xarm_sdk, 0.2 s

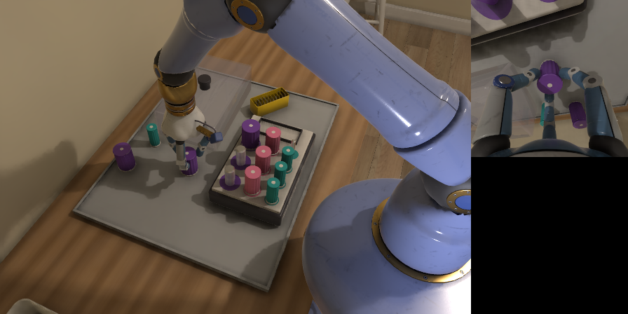R 553 -22 69, 0 0 -100, 58 81 0, 38, tips 0 -26 148, 23 13 148, -25 14 147. Base. Camera 144 424 780, 34 -54 -77, -85 -52 -1
arm.set_servo_cartesian([553.0, -22.3, 69.3, 179.7, -0.1, 144.6])
arm.set_gripper_position(225)
arm.move_thumb(0.0, -25.6, 147.5)
arm.move_index(22.8, 13.2, 148.0)
arm.move_middle(-24.7, 14.0, 147.2)
base.move(0.0, 0.0, 0.0)

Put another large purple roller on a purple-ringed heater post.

arm.set_servo_cartesian([552.6, -22.1, 74.4, 179.7, -0.1, 144.6])
arm.set_gripper_position(122)
arm.move_thumb(0.0, -8.5, 139.5)
arm.move_index(2.3, 1.2, 136.3)
arm.move_middle(-4.7, 3.5, 137.1)
base.move(0.2, 0.0, 0.0)
